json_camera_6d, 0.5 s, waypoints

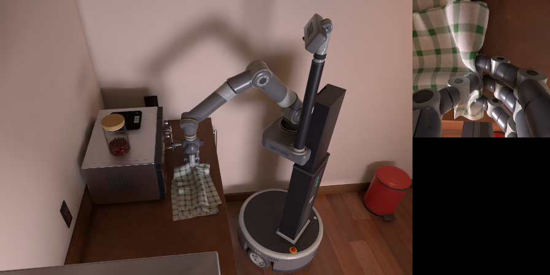R -77 134 1696, 2 77 64, -9 -63 77, 1, tips 0 -15 175, 30 -1 176, 0 9 179, -30 -1 175. Camera 2166, -1 -77 -64
{"arm": {"position": [-0.077, 0.134, 1.696], "rotation": [-0.996, 0.070, -0.059, -0.090, -0.634, 0.768], "gripper": 0.001, "thumb": [0.000, -0.015, 0.175], "index": [0.030, -0.001, 0.176], "middle": [0.000, 0.009, 0.179], "ring": [-0.030, -0.001, 0.175]}}

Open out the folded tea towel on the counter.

{"arm": {"position": [-0.077, 0.137, 1.709], "rotation": [-0.996, 0.070, -0.060, -0.091, -0.634, 0.768], "gripper": 0.000, "thumb": [0.000, -0.007, 0.171], "index": [0.030, -0.002, 0.175], "middle": [0.000, -0.001, 0.175], "ring": [-0.030, -0.001, 0.175]}}
